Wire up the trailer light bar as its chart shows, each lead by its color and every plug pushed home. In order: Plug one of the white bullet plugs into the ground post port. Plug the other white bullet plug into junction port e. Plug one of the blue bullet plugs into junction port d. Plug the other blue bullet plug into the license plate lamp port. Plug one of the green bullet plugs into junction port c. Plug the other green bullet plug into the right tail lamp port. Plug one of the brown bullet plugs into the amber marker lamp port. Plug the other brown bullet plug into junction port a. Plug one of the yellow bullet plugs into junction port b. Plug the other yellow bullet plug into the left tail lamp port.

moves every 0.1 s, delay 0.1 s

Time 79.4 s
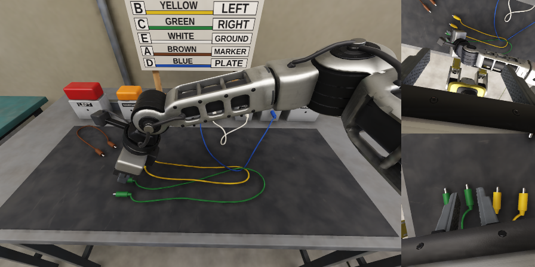C543 R450588310450587500501500600027e548525308 L472491329500600500600500500110e435470277 E500543

R501506499500501500500
R501505500
R501505500500501500500
R500506500
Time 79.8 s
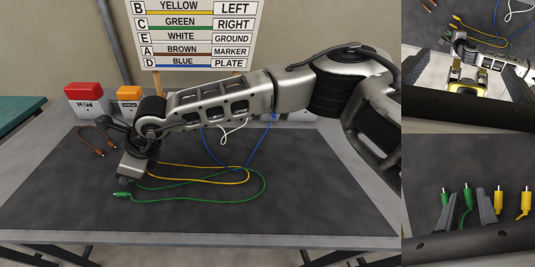C543 R451591310450587501502500600027e548526308 L472491329500600500600500500110e435470277 E500543

R500506500500501500500
R501505500
R501505499500501500500
R500504499
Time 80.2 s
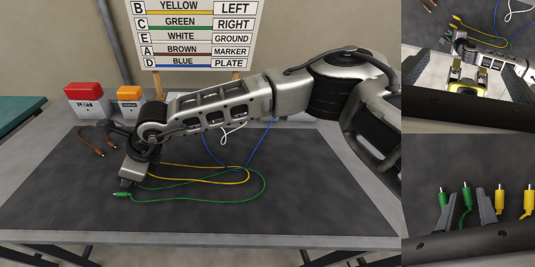C543 R451593310450587502503500600027e548527308 L472491329500600500600500500110e435470277 E500543

R500503499
hold
hold
hold
R500500500500501500473
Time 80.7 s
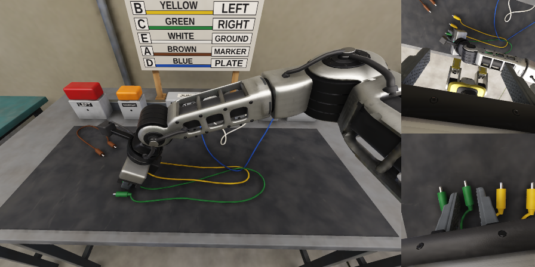C543 R451594309450587502503500600027e548527308 L472491329500600500600500500110e435470277 E500543

hold
hold
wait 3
R501496500
R502491501499501500500e504492500
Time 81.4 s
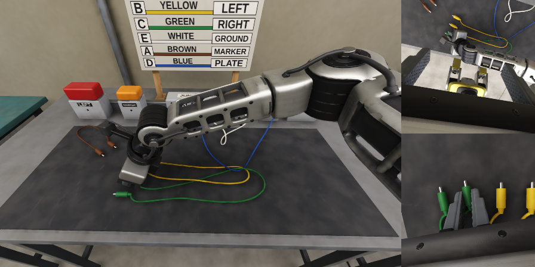C543 R451594309450587502504500600012e548526308 L472491329500600500600500500110e435470277 E500543

R503486503499503500500
R505484505500504500500
R511485509500509500500
R517488512500514500500
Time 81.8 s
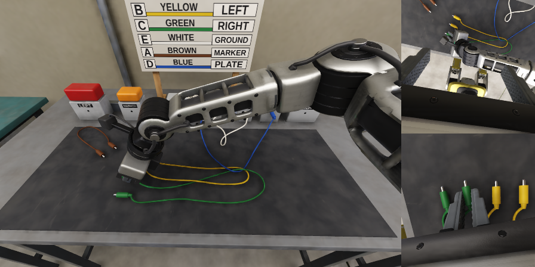C543 R453589311450587504510501600012e551522308 L472492329500600500600500500110e434470277 E500543

R519491514500517500500
R520494514500518500500
R520497514500517500500
R520498515500517500500
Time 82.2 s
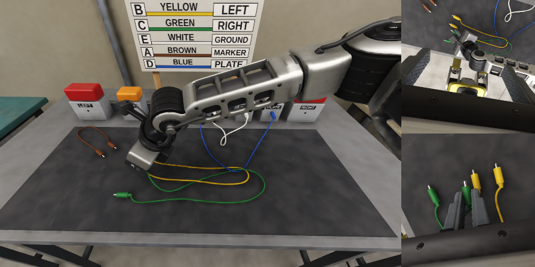C543 R462585317453586517535501594012e558517307 L472492329500600500600500500110e434470277 E500543

R520498515500518499500e510490497
R520498515500518499500e508491497
R519498515500517500500e509495498
R518498516500517500500e508495498
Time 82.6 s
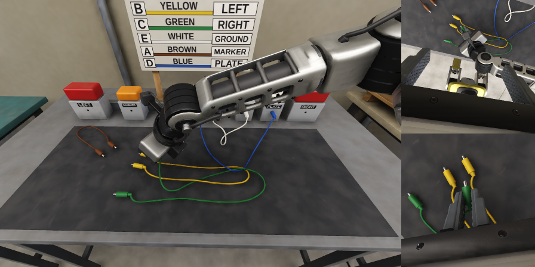C543 R470583324459587529559500581012e562514306 L472491329500600500600500500110e435470277 E500543

R518499516500517500500e505496498
R517500516500517500500
R515501516500517499500
R514501517500518499500
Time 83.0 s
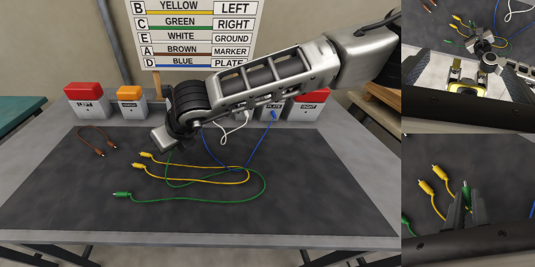C543 R478583331468587538578501563012e564512306 L472491329500600500600500500110e435470277 E500543

R513501516500518500500
R513501517500517500500
R513501517500517500500
R512501517500517500500
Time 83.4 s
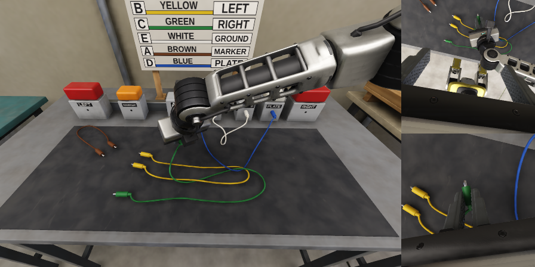C543 R484583338480587545592501540012e563513306 L472491329500600500600500500110e435470277 E500543

R512502518501517500500
R513502520500517500500e493500501
R513502523500517500500
R512502526500515499500
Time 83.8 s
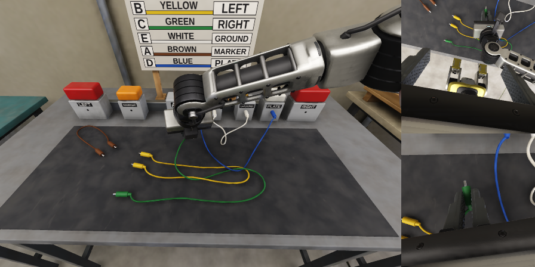C543 R489584347492587549599501515012e560514306 L472491329500600500600500500110e435470277 E500543

R508503527500511499500
R505502528500507500500
R503502524
R501501520
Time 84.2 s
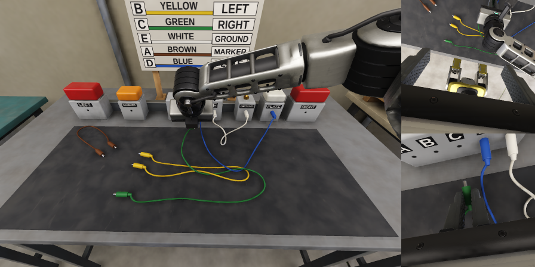C543 R493586359500587549600500500012e557517307 L472491329500600500600500500110e435470277 E500543

R500500515501500500500
R499501511
hold
R500500502
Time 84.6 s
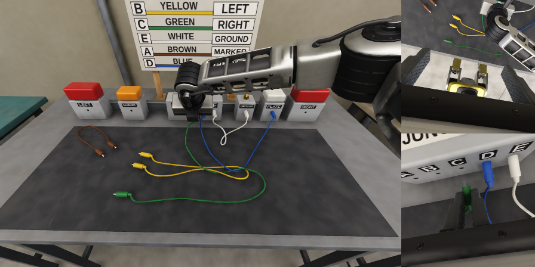C543 R493586365500587550600500500012e555519308 L472491329500600500600500500110e435470277 E500543

hold
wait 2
R500499501
R500499503
R499499504
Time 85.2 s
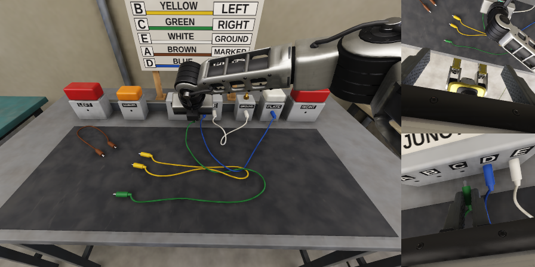C543 R493586366500587550600500500012e555519308 L472491329500600500600500500110e435470277 E500543

R499499505
R500499505
R500499504500501501500
R500499503
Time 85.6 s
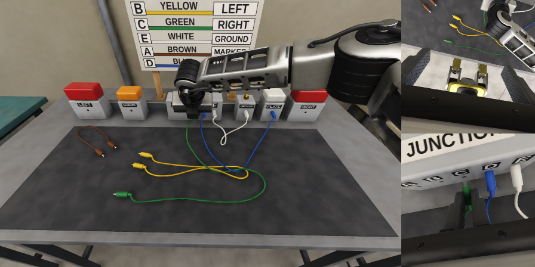C543 R493585368500587550600501499012e554519308 L472491329500600500600500500110e435470277 E500543

R500500503500500500500
hold
R500500502
R500500502
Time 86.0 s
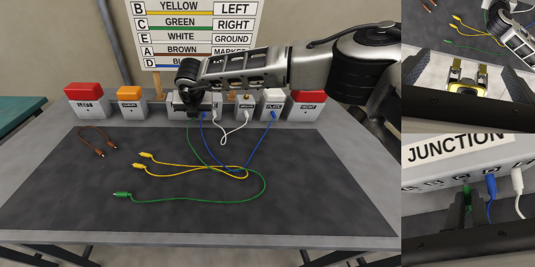C543 R493585369500587550600501499012e554519308 L472491329500600500600500500110e435470277 E500543

R500501503
hold
R500501503
R500501503
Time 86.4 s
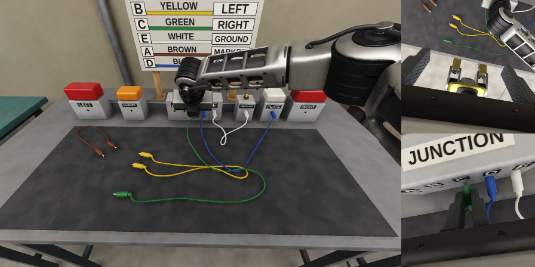C543 R493585369500587550600501499012e554520308 L472491329500600500600500500110e435470277 E500543

R500500504
hold
R500501504
R500501505
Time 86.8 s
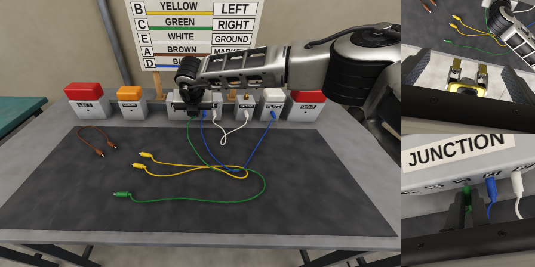C543 R493585370500587549600500499012e553520308 L472491329500600500600500500110e435470277 E500543

R500501506
hold
R500501506
R500501507
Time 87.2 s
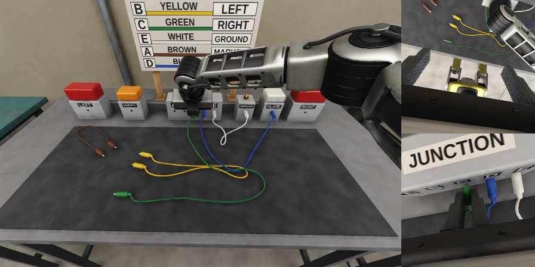C543 R493585370500587549600500499012e553520308 L472491329500600500600500500110e435470277 E500543

R500501508
R501500507
R501500506
R501500506
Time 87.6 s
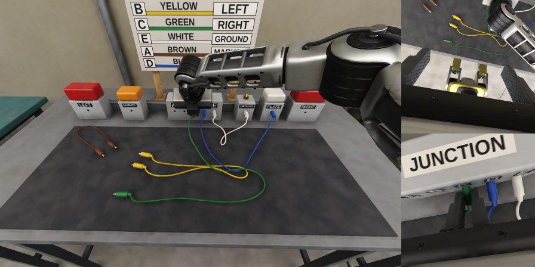C543 R493585371500587549600500499012e553521308 L472491329500600500600500500110e435470277 E500543

R501500507
R500500508
hold
hold
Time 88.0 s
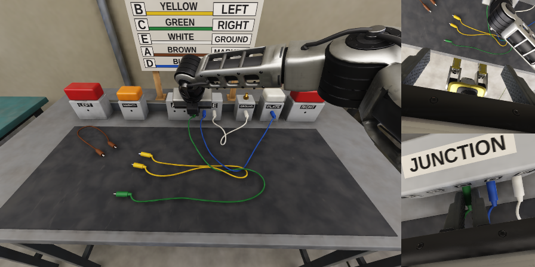C543 R493585371500588548600500499012e552521308 L472491329500600500600500500110e435470278 E500543

R501500506
R501500504
R501500502
R500500501
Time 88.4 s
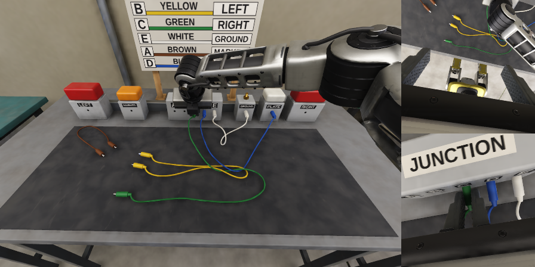C543 R493585371500587549600501499012e553520308 L472491329500600500600500500110e435470277 E500543

R500500500
R500500499
hold
hold
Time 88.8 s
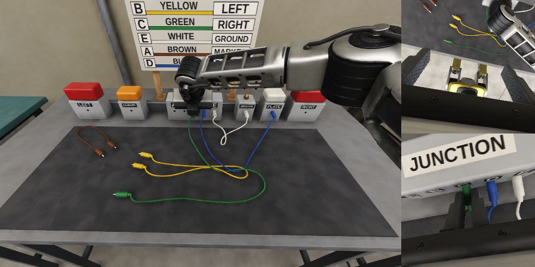C543 R493585371500587550600501499012e553520308 L472491329500600500600500500110e435470277 E500543

hold
hold
hold
R500500499500500499515
R500500499500500499512
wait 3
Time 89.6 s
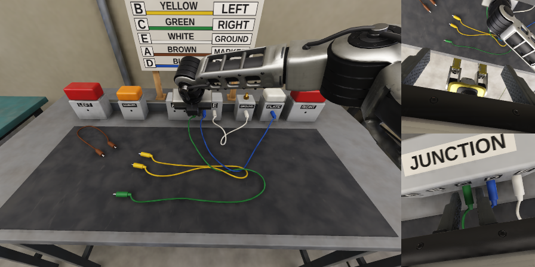C543 R493585371501587550600500499024e553520308 L472491329500600500600500500110e435470277 E500543

hold
R500495498
R500490496
R500484493
R500480489
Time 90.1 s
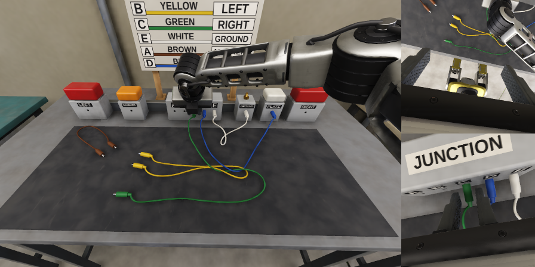C543 R493581369501587550600500499024e554518308 L472491329500600500600500500110e435470277 E500543

R497485479500498500500e507485497
R495494470500496500500e510485496
R491500466499492500500
R487501466499488500500
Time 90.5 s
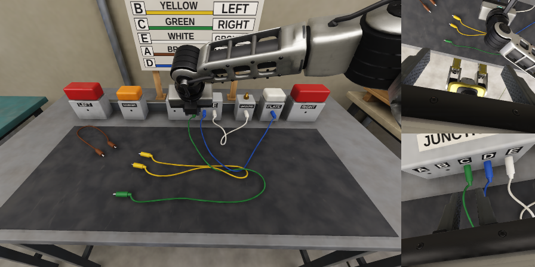C543 R490577357497587550600500506024e558512306 L472491329500600500600500500110e435470277 E500543

R485502467500486500500
R484502469500485500500
R484502472500484500500
R484502474499483500500
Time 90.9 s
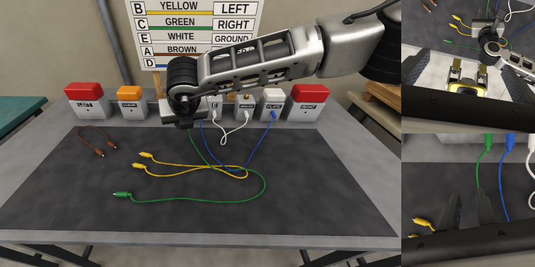C543 R484578343486586548596500529024e560510306 L472491329500600500600500500110e435470277 E500543

R484503475499483500500
R483503476500483500503
R483503478500484500500
R484503479500484500500e497500500
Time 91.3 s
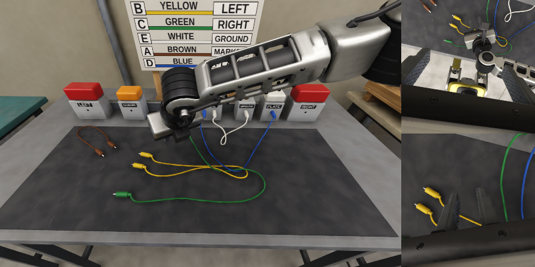C543 R476579333474587543586500552027e560511306 L472491329500600500600500500110e435470277 E500543

R485504479500483500500e497500500
R485504479500483500500e497502501
R485504479499484500500e496502501
R485504480499484500500
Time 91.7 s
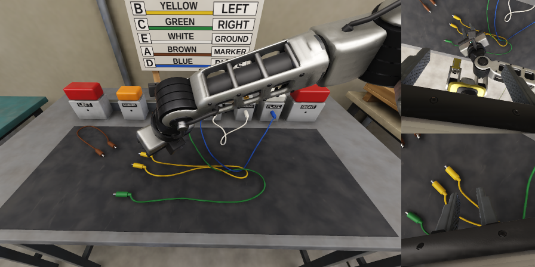C543 R470581324464587535570500572027e558512306 L472491329500600500600500500110e435470277 E500543

R485504481500483500500
R485504481500483501500
R485505481500484501500
R485505481500484500500
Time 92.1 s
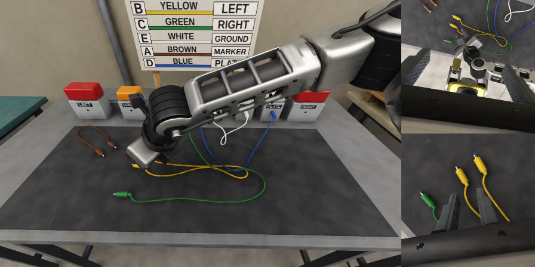C543 R463583315456587525550500587027e556514307 L472491329500600500600500500110e435470277 E500543

R484505481500483500500
R485505481499483500500
R485505482499484500500
R486504484500485500500
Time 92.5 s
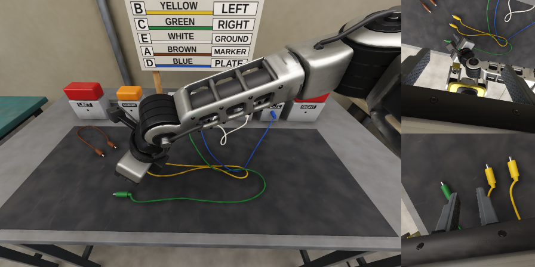C543 R456585307452587513526500597027e552517307 L472491329500600500600500500110e435470277 E500543

R488504485500486500500
R490504487500488500500
R492503490500491501500
R495502492500494501500
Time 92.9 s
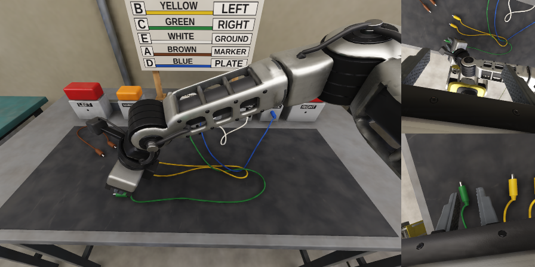C543 R452586301450587504508500600027e548520308 L472491329500600500600500500110e435470277 E500543

R497500496500497500500
hold
hold
hold
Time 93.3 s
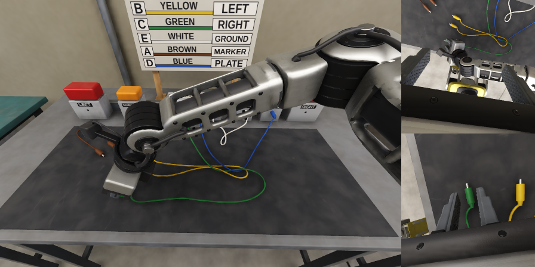C543 R451586300450587502505500600027e547520308 L472491329500600500600500500110e435470277 E500543

R501501500
R501502500
R500504500
R500505500
R500505500500499500500
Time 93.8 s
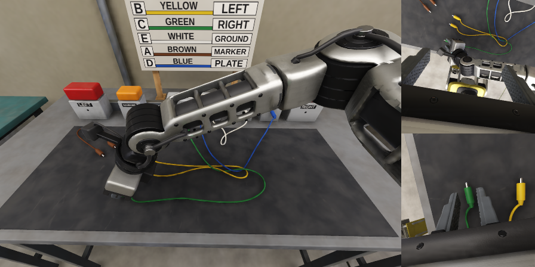C543 R451588300450587502505500600027e547521308 L472491329500600500600500500110e435470277 E500543

R500505500
R500506500
R500506500e499500500
R500506500500499500500e499500500
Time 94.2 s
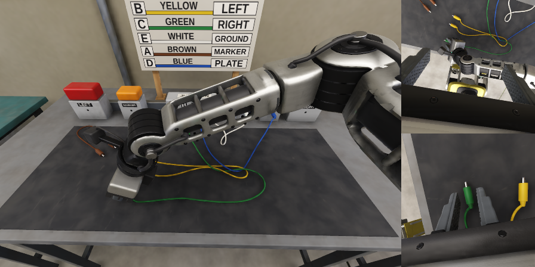C543 R451590300450587502504500600027e547522308 L472491329500600500600500500110e435470277 E500543

R500505500
R500505499
R500505499
R500505499
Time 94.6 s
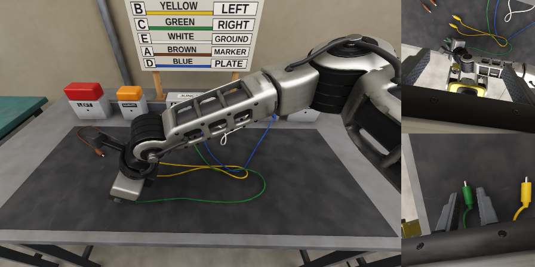C543 R451593300450587501503500600027e547523308 L472491329500600500600500500110e435470277 E500543

R501504500500499500500
hold
hold
hold
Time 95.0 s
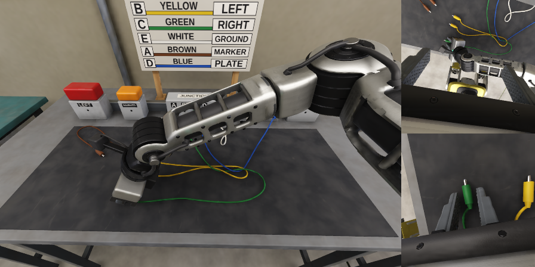C543 R451594300450587501503500600027e547524308 L472491329500600500600500500110e435470277 E500543

R499500500500500500473
hold
hold
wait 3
R502496500501501500500
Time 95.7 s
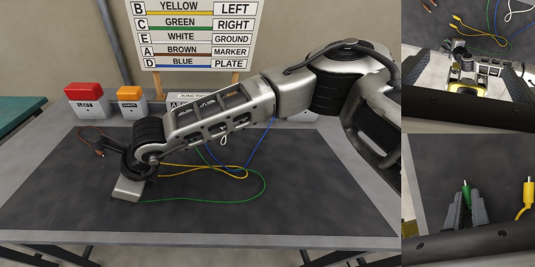C543 R451594300450587501503500600011e547524308 L472491329500600500600500500110e435470277 E500543

R505491501501502500500
R508485502500503500500
R511481504499505500500
R518480505500507500500
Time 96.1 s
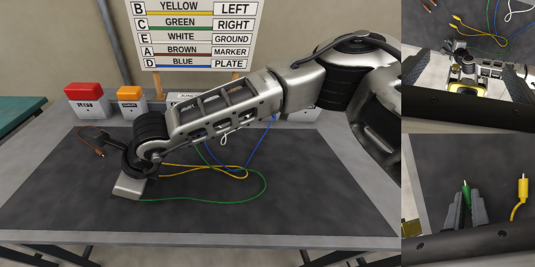C543 R454589300450587503506500600011e551520308 L472491329500600500600500500110e435470277 E500543

R525479507500509500500
R528479507500511500500
R529481506500512499500
R530483507500513499500e525481492
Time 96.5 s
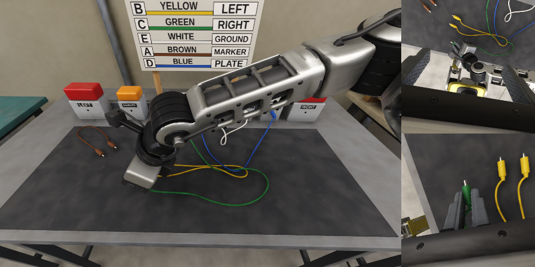C543 R465580303451586511521500598011e562513306 L472491329500600500600500500110e435470277 E500543

R531485508500513500500
R533487508500513500500
R533489508500513500500
R533490507499513499500
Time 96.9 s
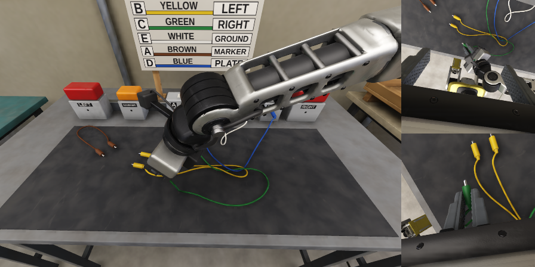C543 R479573307454586521540500591011e575507302 L472491329500600500600500500110e435470277 E500543

R533491507500513499500
R534492507500513500500e528493485
R536493507500513500500e529494483
R536495508500512500500e529497482
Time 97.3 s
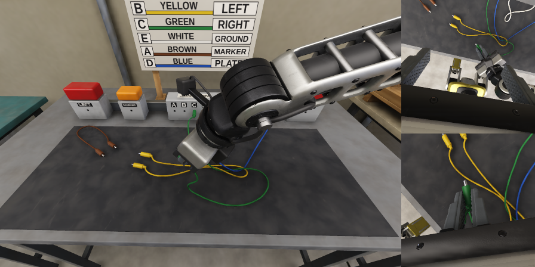C543 R494569310459586529558500582011e588505295 L472491329500600500600500500110e435470277 E500543

R535496509500512499500
R534497510500512499500
R534499510500512500500
R535501510500511500500
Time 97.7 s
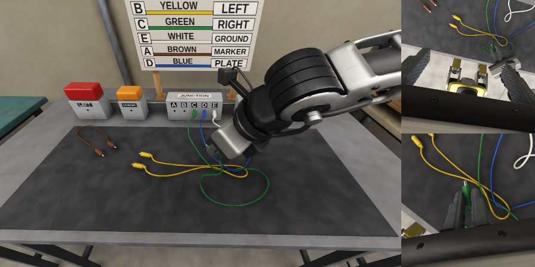C543 R509567314465586536572500570011e600506287 L472491329500600500600500500110e435470277 E500543

R536502509500511500500
R536502509500511500500
R536503510500510499500e521507478
R535504509500510499500e519507478
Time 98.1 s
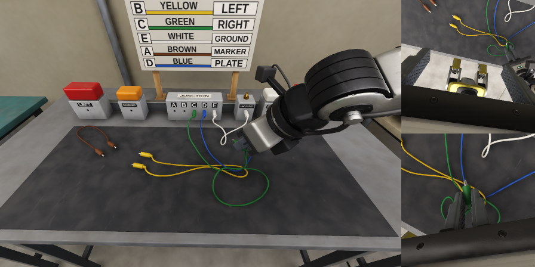C543 R525568318471586541582500557011e611510277 L472491329500600500600500500110e435470277 E500543

R534504508500510500500e518509477
R533505508500510500500
R533506509500510500500
R533506510500509500500
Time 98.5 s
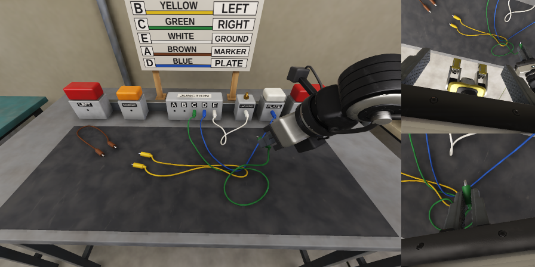C543 R540570322478586545590500544011e619515268 L472491329500600500600500500110e435470277 E500543

R534506511500509499500
R534507511500509499500
R534508511500509500500
R534507512500509500500
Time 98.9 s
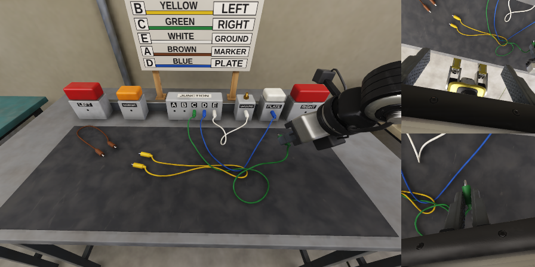C543 R555573326485587548595500531011e624520259 L472491329500600500600500500110e435470277 E500543

R533507512500508500500
R533508514500508500500
R532508516500508500500
R531507517500508499500e500500498
